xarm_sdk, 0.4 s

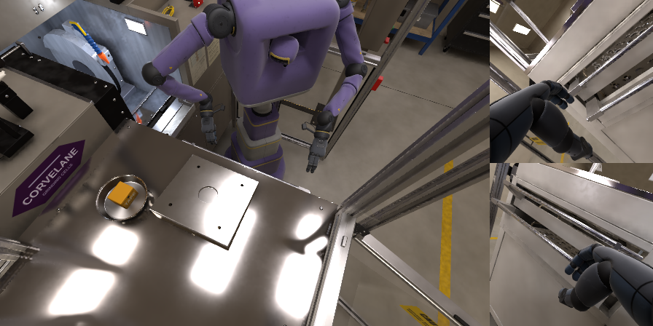R 213 -366 999, 42 6 -90, 83 -44 35, 25, tips 17 21 105, 26 61 106, 7 61 106. L 537 -18 1093, 34 -22 -91, -76 51 -41, 71, tips 17 3 106, 26 -83 106, 7 -83 106. Camera 890 -497 2013, -43 20 -88, 36 93 4
right.set_servo_cartesian([212.6, -365.8, 999.1, 158.6, -13.7, 67.5])
right.set_gripper_position(253)
right.move_thumb(17.1, 21.0, 104.9)
right.move_index(26.3, 61.1, 105.6)
right.move_middle(7.2, 61.2, 105.6)
left.set_servo_cartesian([537.2, -17.7, 1093.5, -155.8, 0.3, -123.8])
left.set_gripper_position(726)
left.move_thumb(16.6, 2.8, 105.5)
left.move_index(26.3, -83.4, 106.5)
left.move_middle(7.2, -83.4, 106.5)

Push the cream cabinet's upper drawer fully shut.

right.set_servo_cartesian([238.1, -392.6, 950.0, 158.7, -13.5, 67.3])
right.set_gripper_position(375)
right.move_thumb(17.0, 14.1, 105.3)
right.move_index(26.3, 66.2, 106.8)
right.move_middle(7.2, 66.2, 106.8)
left.set_servo_cartesian([534.7, -14.9, 1095.3, -155.9, 0.3, -123.8])
left.set_gripper_position(727)
left.move_thumb(16.6, 2.1, 105.5)
left.move_index(26.3, -83.8, 106.7)
left.move_middle(7.2, -82.1, 106.3)
